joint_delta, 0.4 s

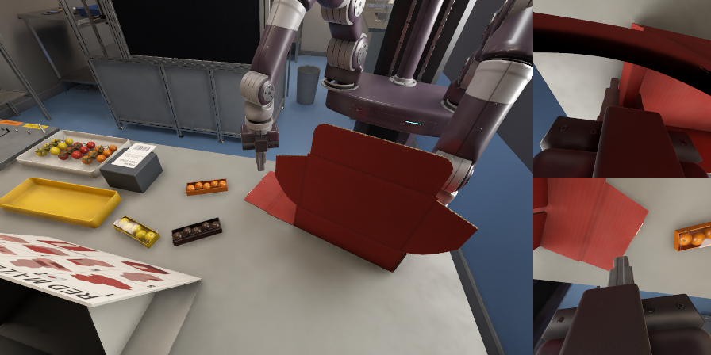R joints 13 33 20 93 1 36 -49, 466 -278 84, -1 1 -100, 58 -81 -2, 0. L joints -9 44 17 90 -2 29 9, 482 123 20, 0 1 -100, -4 -100 -1, 13. Torso joints 733. Base. Camera 927 -4 527, -64 -36 -68, -49 87 0

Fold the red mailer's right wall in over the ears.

R534570512452494462736500 L495506500496479505524490 B500500500
